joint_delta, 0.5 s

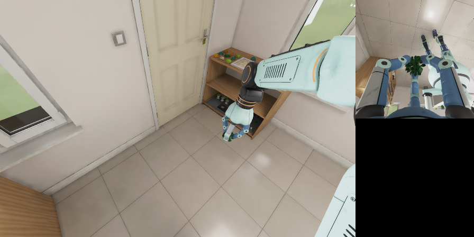R joints -12 18 102 6 64 152, 430 117 1094, -16 7 -99, -79 -60 8, 26, tips 0 -19 147, 16 11 146, -22 12 146. Torso joints 323. Base. Head 15 48. Camera 45 230 1573, 65 17 -74, 26 -97 0

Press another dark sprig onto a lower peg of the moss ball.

R499500499500500501485t499510495i498498499m512488493 B490534515
